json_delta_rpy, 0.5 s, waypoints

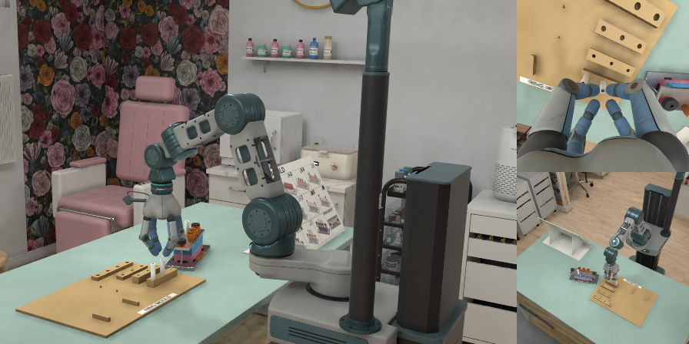R 573 30 953, -1 0 -100, -35 -94 0, 22, tips 0 -21 157, 21 0 157, 0 21 157, -21 0 157. Base. Camera -502 1385 1522, 49 -85 -20, -86 -50 3

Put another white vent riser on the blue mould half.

{"arm": {"position": {"x": 0.0, "y": 0.0, "z": -31.7}, "rotation": {"roll": 0.0, "pitch": -0.1, "yaw": 0.0}, "thumb": {"thumb_x": 0.0, "thumb_y": 0.1, "thumb_z": 0.0}, "index": {"index_x": 0.1, "index_y": 0.0, "index_z": 0.0}, "middle": {"middle_x": 0.0, "middle_y": 0.7, "middle_z": 0.1}, "ring": {"ring_x": -0.9, "ring_y": 0.0, "ring_z": 0.1}}}
